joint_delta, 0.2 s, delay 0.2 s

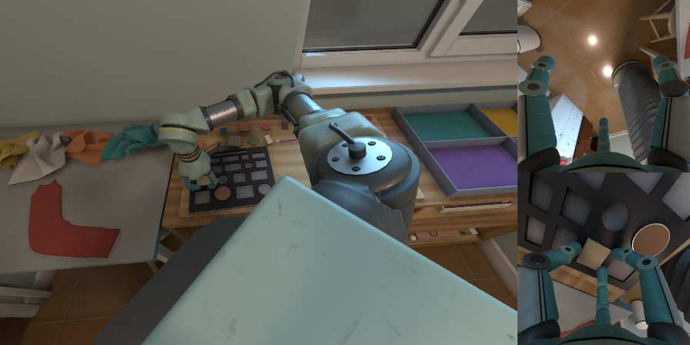R joints 64 48 -80 117 -146 110 76, 416 -222 40, 0 -2 -100, -72 69 -2, 41, tips 0 -45 146, 19 10 148, -18 7 147. L joints 130 70 -111 86 -130 138 -83, 425 511 342, 0 0 -100, 70 -71 0, 142, tips 0 82 147, 71 -41 147, -71 -41 147. Torso joints 356. Base. Head -53 55. Camera 66 -55 599, 34 -45 -82, -80 -60 0

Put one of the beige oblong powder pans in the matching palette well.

R510507517499506516530513t500500500i505505496m495512497 L502502500502499501499500 B500500500
